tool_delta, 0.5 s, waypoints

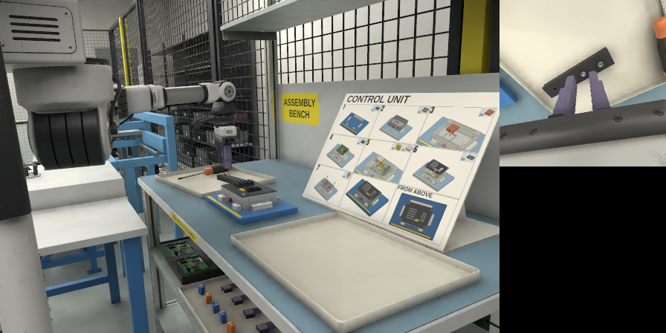R -82 235 1200, 1 100 0, -29 0 96, 20. Base. Camera 1145, -1 20 98, 100 5 0

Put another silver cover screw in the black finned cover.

R500500516500500500500
